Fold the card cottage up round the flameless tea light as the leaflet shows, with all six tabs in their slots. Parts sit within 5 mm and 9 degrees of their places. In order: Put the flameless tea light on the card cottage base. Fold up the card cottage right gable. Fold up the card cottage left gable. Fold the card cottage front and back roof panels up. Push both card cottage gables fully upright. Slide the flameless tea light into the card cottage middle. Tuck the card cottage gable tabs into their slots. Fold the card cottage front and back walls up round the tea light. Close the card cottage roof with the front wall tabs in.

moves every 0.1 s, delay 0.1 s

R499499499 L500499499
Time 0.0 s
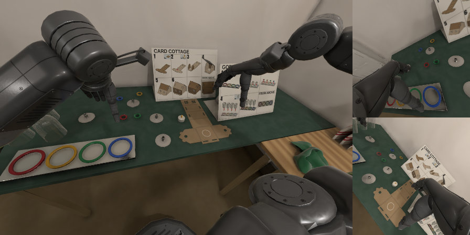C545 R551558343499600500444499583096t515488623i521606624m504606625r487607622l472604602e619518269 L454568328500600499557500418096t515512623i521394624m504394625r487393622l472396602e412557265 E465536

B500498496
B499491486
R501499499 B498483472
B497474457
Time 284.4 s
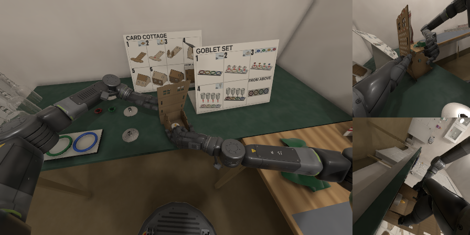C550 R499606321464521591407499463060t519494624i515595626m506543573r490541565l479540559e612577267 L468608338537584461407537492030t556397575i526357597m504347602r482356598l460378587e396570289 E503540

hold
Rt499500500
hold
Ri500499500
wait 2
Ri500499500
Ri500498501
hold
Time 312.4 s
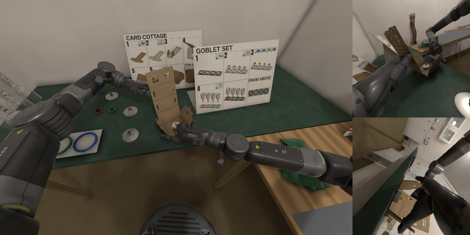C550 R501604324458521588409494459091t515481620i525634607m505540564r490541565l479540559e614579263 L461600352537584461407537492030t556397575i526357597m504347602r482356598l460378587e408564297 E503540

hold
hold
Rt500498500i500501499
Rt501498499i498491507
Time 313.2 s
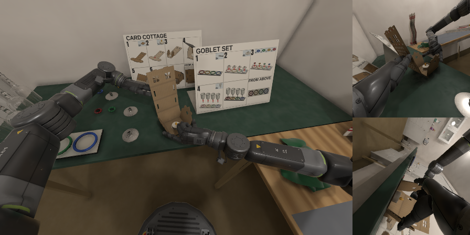C550 R502604324458521588409494458079t518487623i522622616m505540564r490541565l479540559e614579263 L461600352537584461407537492030t556397575i526357597m504347602r482356598l460378587e408564297 E503540

Rt500510503
Rt500508502i500495503
Rt499501500i500493503
Rt498494498i501493504
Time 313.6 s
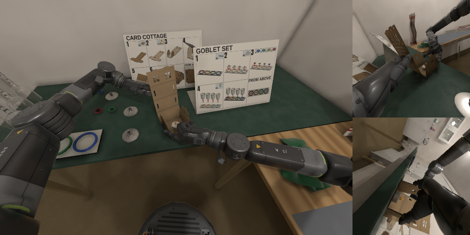C550 R502604324458521588409494458067t517496625i521616620m505540564r490541565l479540559e614579263 L461600352537584461407537492030t556397575i526357597m504347602r482356598l460378587e408564297 E503540

Rt498488496i502495503
Rt500493498i502494503
Rt502498500i502494503
Ri500494502
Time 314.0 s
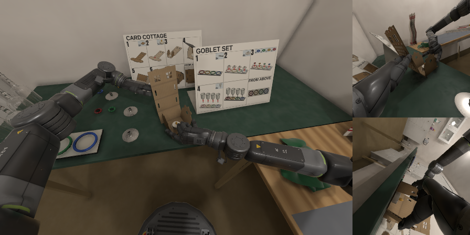C550 R502604324458521588409494458073t516486622i523608623m505540564r490541565l479540559e614579263 L461600352537584461407537492030t556397575i526357597m504347602r482356598l460378587e409564297 E503540

Rt501503501i498494502
Rt500504501i497494501
Rt498505501i496499500
Rt495506501i496504498
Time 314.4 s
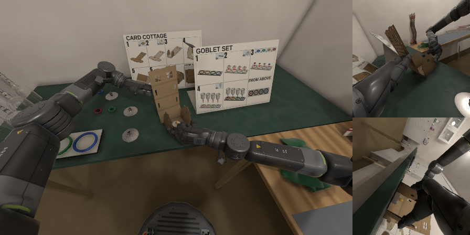C550 R502604324458521588409494458066t517489623i521598626m505540564r490541565l479540559e614579263 L461600352537584461407537492030t556397575i526357597m504347602r482356598l460378587e409564297 E503540

Rt498503501i498506498
Rt498500500i501506498
Rt495497498i505506498
Rt493495497i507505499
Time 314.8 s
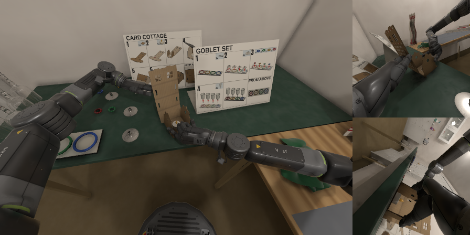C550 R502604324458521588409494458064t514492624i519601626m505540564r490541565l479540559e614579263 L461600352537584461407537492030t556397575i526357597m504347602r482356598l460378587e408564297 E503540

Rt495497498i508505499
Rt504499500i505505498
Rt509501501i499502499
Rt509502502i495500500
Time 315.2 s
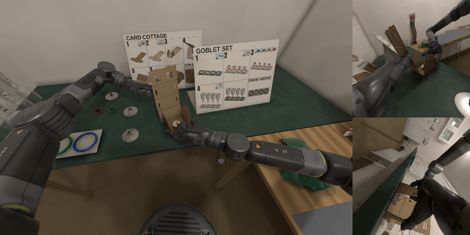C550 R502604324458521588409494458071t513488622i526607624m505540564r490541565l479540559e614579263 L461600352537584461407537492030t556397575i526357597m504347602r482356598l460378587e408564297 E503540

Rt509503502i495497501
Rt504503501i496496501
Rt501499499i497492502
Rt497495497i497490502
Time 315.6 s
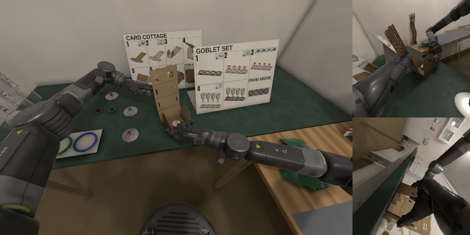C550 R502604324458521588409494458067t520490624i521604625m505540564r490541565l479540559e614579263 L461600352537584461407537492030t556397575i526357597m504347602r482356598l460378587e408564297 E503540

Rt494495498i498489502
Rt495499500i500492502
Rt500502501i502499501
Rt498503501i504505500
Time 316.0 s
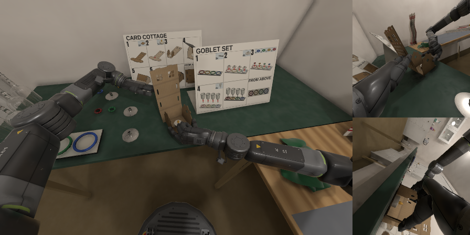C550 R502604324458521588409494458068t515485622i519593627m505540564r490541565l479540559e614579263 L461600352537584461407537492030t556397575i526357597m504347602r482356598l460378587e408564297 E503540

Rt493504500i505513497
Rt492505500i503508497
Rt493505500i500504498
Rt497504501i497498500
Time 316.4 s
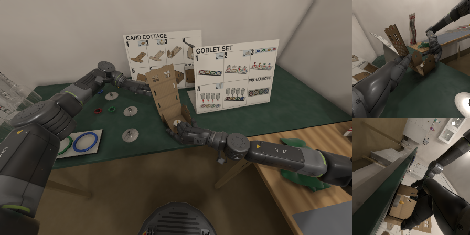C550 R502604324458521588409494458067t508490622i524604624m505540564r490541565l479540559e614579263 L461600352537584461407537492030t556397575i526357597m504347602r482356598l460378587e408564297 E503540

Rt502504502i496497501
Rt506503502i495495502
Rt509502502i496494502
Rt508499501i498494502
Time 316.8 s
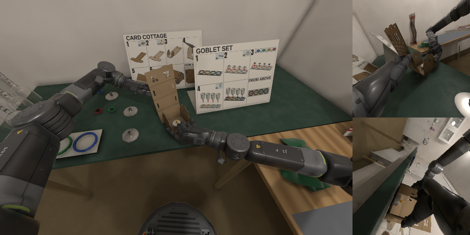C550 R502604324458521588409494458064t511493624i519601625m505540564r490541565l479540559e614579263 L461600352537584461407537492030t556397575i526357597m504347602r482356598l460378587e408564297 E503540

Rt506496499i501496501
Rt502490496i505506498 L501499497
Rt499487495i507505499 L501499496
Rt497492497i507505499 L503498493
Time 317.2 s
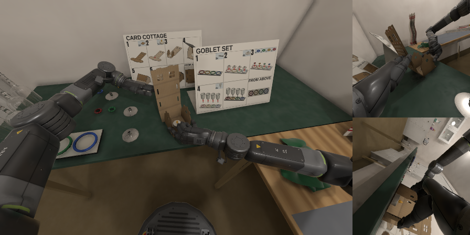C550 R502604324458521588409494458069t518486622i521598627m505540564r490541565l479540559e614579263 L461600352537584461407537492030t556397575i526357597m504347602r482356598l460378587e408564297 E503540

Rt497501500i503506498 L504497491
Rt499505502i498505498 L506496488
Rt498509503i496503499 L506496487
Rt496511504i495506498 L506496486
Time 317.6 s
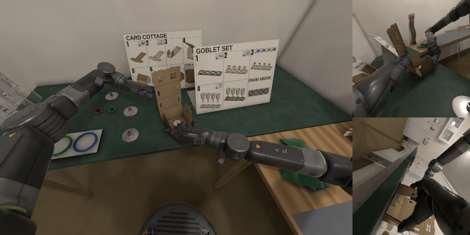C550 R502604324458521588409494458074t515483621i524603625m505540564r490541565l479540559e614579263 L463600348537584461407537492030t556397575i526357597m504347602r482356598l460378587e404565295 E503540

Rt495512503i494506497 L506497485
Rt494509501i494505497 L507497485
Rt494502499i497505497 L507497486
Rt494494497i501506498 L507497487
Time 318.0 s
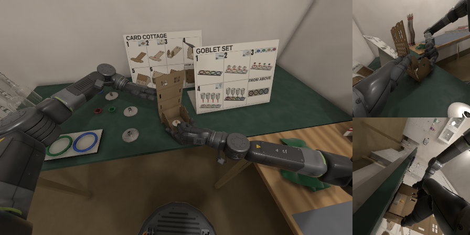C550 R502604324458521588409494458064t509495624i517606624m505540564r490541565l479540559e614579263 L465599342537584461407537492030t556397575i526357597m504347602r482356598l460378587e398566291 E503540

Rt498492497i506506498 L506499488
Rt505491499i508504499 L505500490
Rt508496500i503497501 L503500493e497498498
Rt507499501i499494502 L503499495
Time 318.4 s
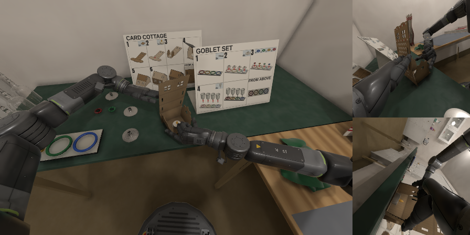C550 R502604324458521588409494458075t509486621i523611622m505540564r490541565l479540559e614579263 L467599339537584461407537492030t556397575i526357597m504347602r482356598l460378587e396567290 E503540

Rt504500501i497492503 L502499496
Ri497487504
Ri497487503
Ri498492502
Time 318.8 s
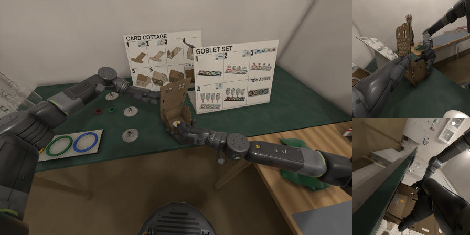C550 R502604324458521588409494458069t515485622i520597627m505540564r490541565l479540559e614579263 L468599338537584461407537492030t556397575i526357597m504347602r482356598l460378587e395566289 E503540

Rt500502500i500502499
Rt499504501i502506498
Rt498504500i504505498
Rt496499499i505508497
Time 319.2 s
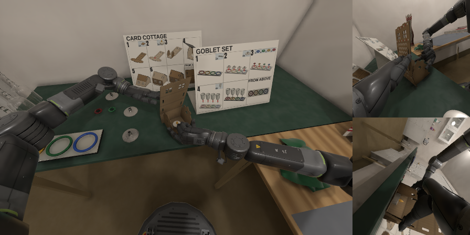C550 R502604324458521588409494458069t514486622i520599626m505540564r490541565l479540559e614579263 L468599338537584461407537492030t556397575i526357597m504347602r482356598l460378587e395566289 E503540

Ri503505499
Ri499500500
Ri497497502
Ri496494502
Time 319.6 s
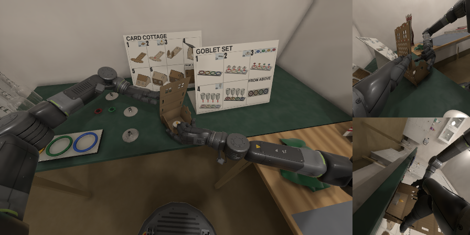C550 R502604324458521588409494458073t511484621i523604624m505540564r490541565l479540559e614579263 L468599338537584461407537492030t556397575i526357597m504347602r482356598l460378587e395566289 E503540

Ri496494502
Ri496493501
Ri499504499
Ri502505498
